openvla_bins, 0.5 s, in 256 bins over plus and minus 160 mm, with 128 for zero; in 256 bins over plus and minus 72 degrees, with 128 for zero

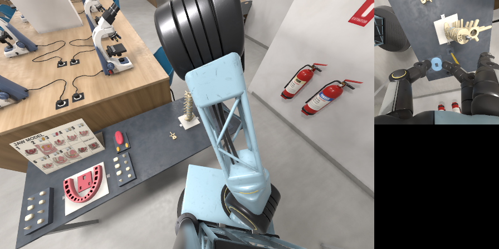R 96 -193 849, 0 55 84, -15 -83 54, 23, tips 0 -24 175, 30 107 171, 0 22 177, -30 99 175. Camera 998, 0 -54 -84

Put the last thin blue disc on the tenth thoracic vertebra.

77 91 140 128 124 122 14 128 128 128 128 128 128 128 128 128 128 128 128
